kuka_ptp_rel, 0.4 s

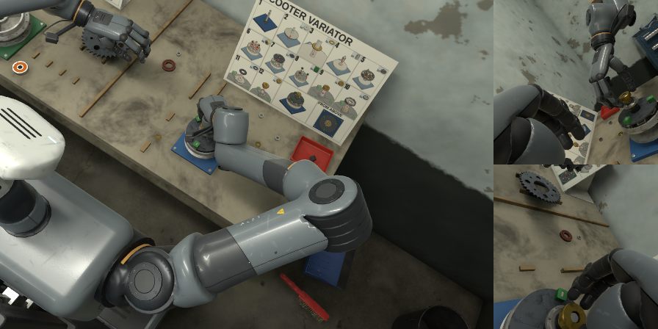R joints 115 64 -134 129 34 -19 80, 494 -58 131, 0 -1 -100, 71 71 -1, 43, tips 17 17 124, 26 77 125, 6 77 125, -13 40 66. L joints 23 82 -25 111 145 -46 -70, 519 189 186, 16 -51 -84, -25 81 -54, 31, tips 17 -23 123, 26 -70 124, 6 -71 125, -15 -71 121. Torso joints 660. Base. Camera 23 -277 1106, 41 7 -91, 52 -84 17

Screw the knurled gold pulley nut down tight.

R: PTP_REL {A1 6.16, A2 -7.41, A3 -10.53, A4 -11.08, A5 -11.23, A6 28.51, A7 -5.21}
R: GRIP(43.4)
L: PTP_REL {A1 0.30, A2 -0.05, A3 -0.29, A4 0.27, A5 -0.36, A6 0.31, A7 0.37}
L: GRIP(30.7)
